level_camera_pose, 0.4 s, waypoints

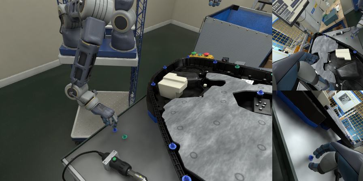R -62 608 443, 24 95 -21, 90 -30 -31, 23, tips 12 22 104, 20 57 105, 6 57 106, -9 34 56. L 311 133 751, 0 100 0, -7 0 100, 81, tips 13 10 103, 18 -89 104, 3 -89 105, -11 -90 102. Camera 1463, 6 66 75, 100 -9 0
R485652361524595479590470469023t500500500i500500500m500500500r500500500 L578533438500600500493500600081t500500500i500500500m500500500r500500500

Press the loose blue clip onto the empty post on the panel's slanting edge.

R487654359524595479590470469020t501503499i500499500m500498499
